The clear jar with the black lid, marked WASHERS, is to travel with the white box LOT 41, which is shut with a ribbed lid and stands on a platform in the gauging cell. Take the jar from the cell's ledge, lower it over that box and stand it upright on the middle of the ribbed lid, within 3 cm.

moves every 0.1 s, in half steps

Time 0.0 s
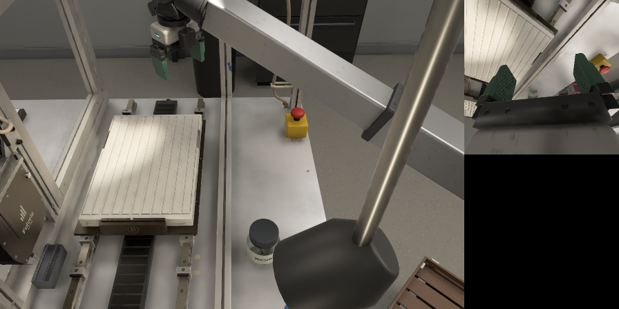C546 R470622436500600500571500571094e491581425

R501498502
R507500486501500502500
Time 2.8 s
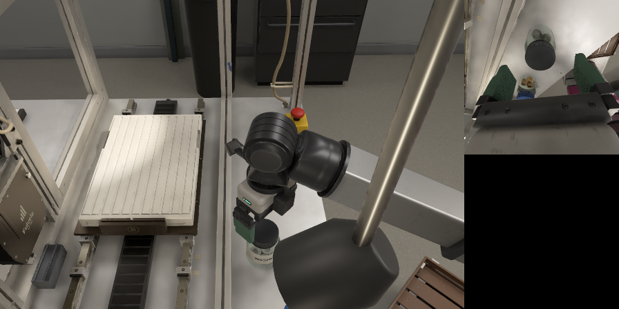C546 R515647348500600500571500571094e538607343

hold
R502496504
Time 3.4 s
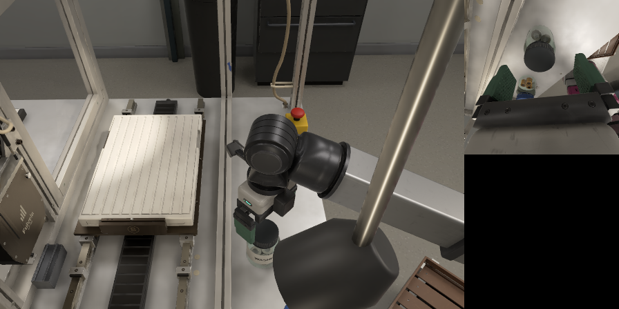C546 R515650348500600500571500571094e538608343

R502560495
R501566497
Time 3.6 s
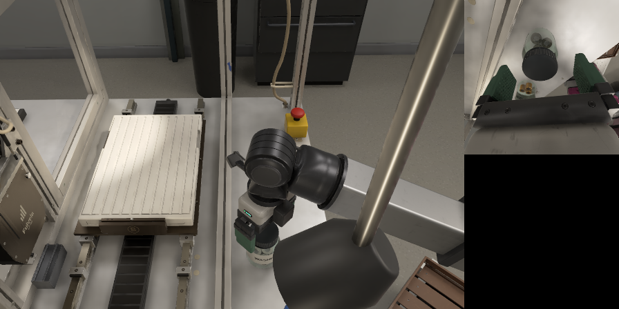C546 R515657347500600500571500571094e539613342

R500560500
R501548502
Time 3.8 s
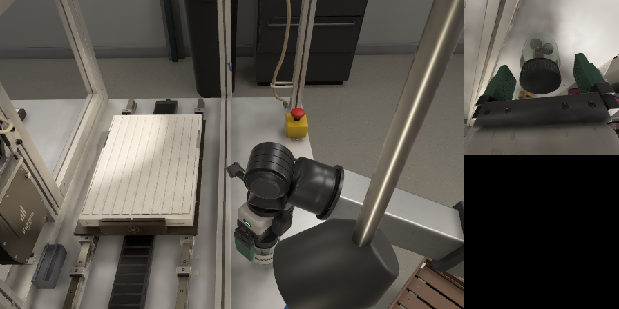C546 R515662347500600500571500571094e539620342

R501534502
R501522502500500500460
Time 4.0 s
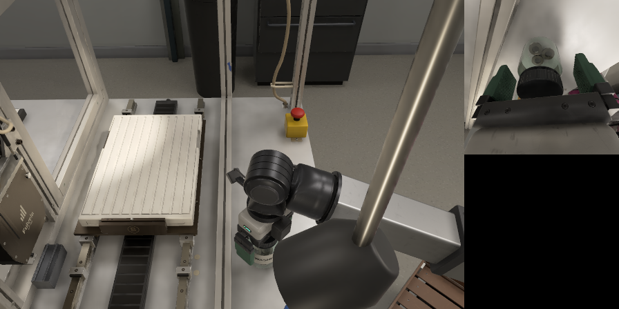C546 R515667347500600500571500571094e539623342

R501512502500500500460
R501504502500500500460
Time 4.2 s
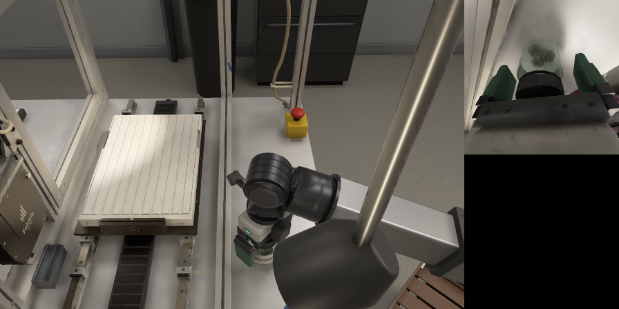C546 R515668347500600500571500571081e539625342

hold
R501498502498500501460
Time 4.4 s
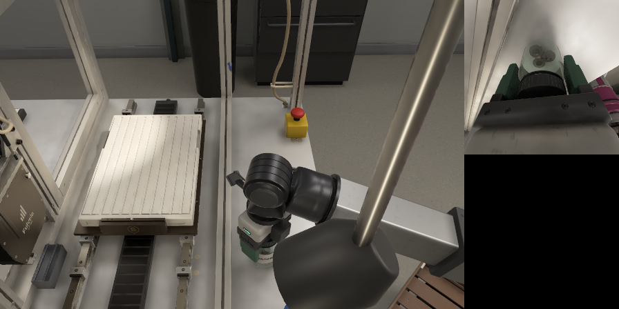C546 R515668348500600500571500571065e539625342

R501498502498500501490
R501498502500500500490
R501498502500500500490
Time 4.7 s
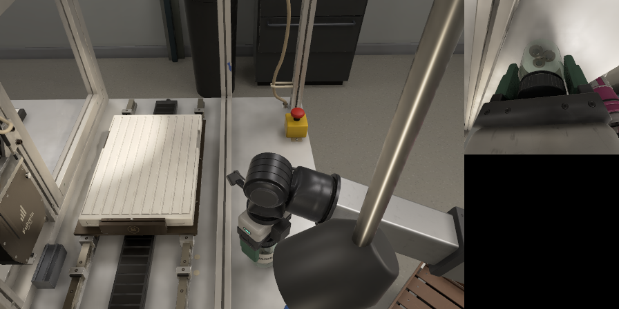C546 R515668348500600500571500571065e539625342

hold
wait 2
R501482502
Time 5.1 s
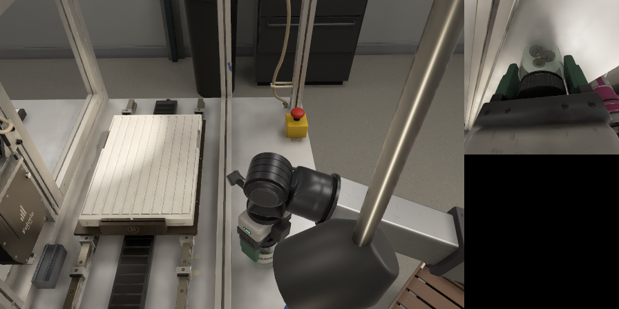C546 R515668348500600500571500571065e539625342

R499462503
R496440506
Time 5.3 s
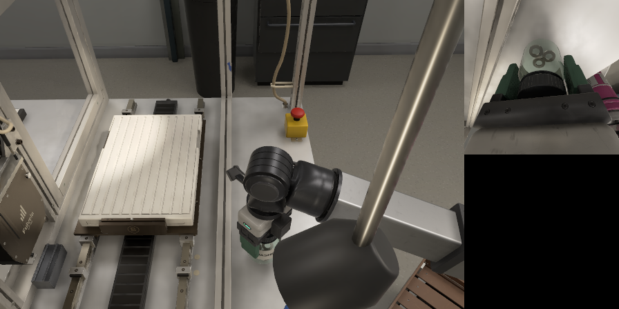C546 R515663348500600500571500571066e539622342

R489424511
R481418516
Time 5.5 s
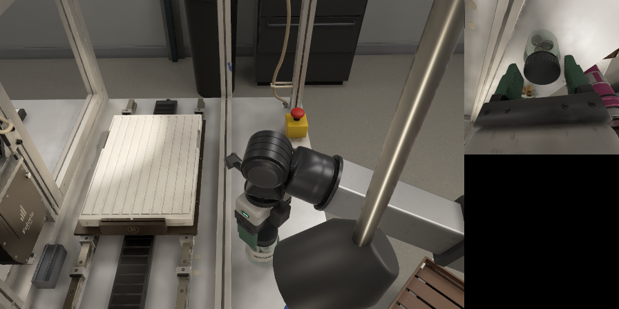C546 R513655349500600500571500571066e537615343

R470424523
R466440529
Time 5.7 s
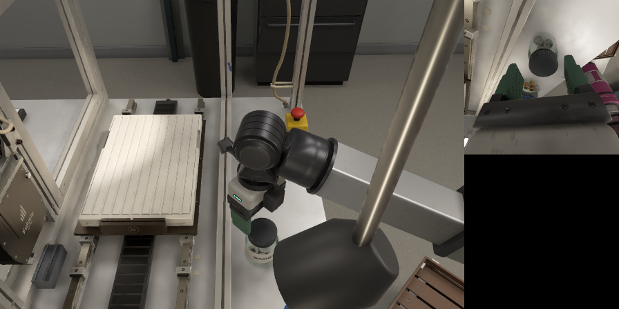C546 R511649351500600500571500571066e534608345

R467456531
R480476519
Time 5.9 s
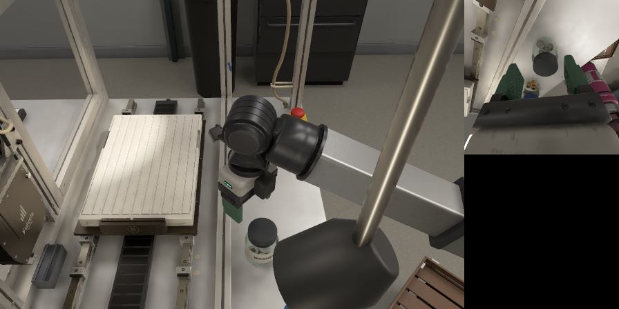C546 R507643354500600500571500571066e530603348

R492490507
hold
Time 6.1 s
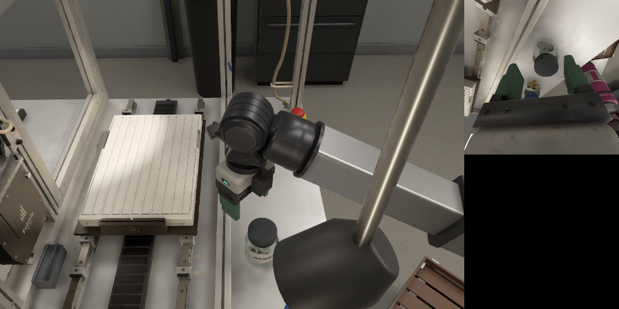C546 R506643355500600500571500571066e529602349

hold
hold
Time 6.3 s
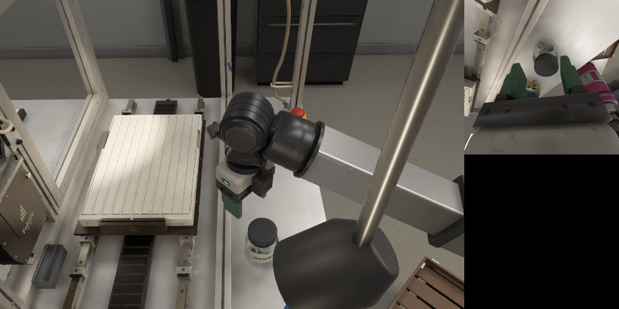C546 R506643355500600500571500571055e529602349

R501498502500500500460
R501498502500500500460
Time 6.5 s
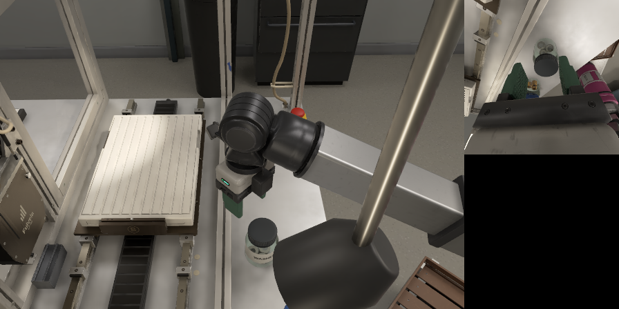C546 R506643355500600500571500571036e529602349

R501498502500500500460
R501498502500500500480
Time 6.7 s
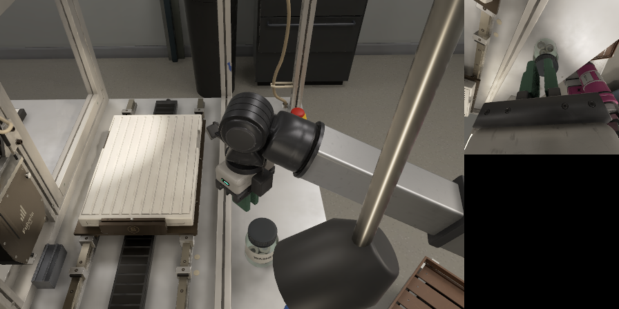C546 R506643355500600500571500571000e529602349

hold
R504498500500500500540
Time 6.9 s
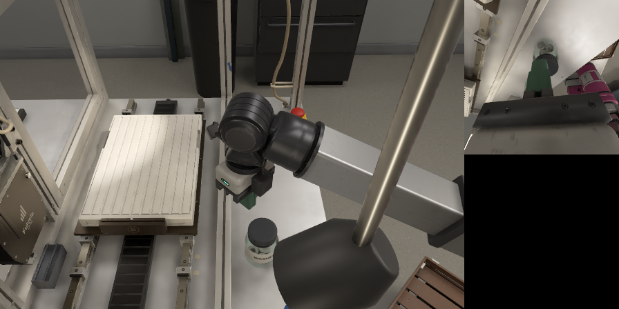C546 R506643355500600500571500571000e529602349

R509498496500500500540
R516498491500500500540
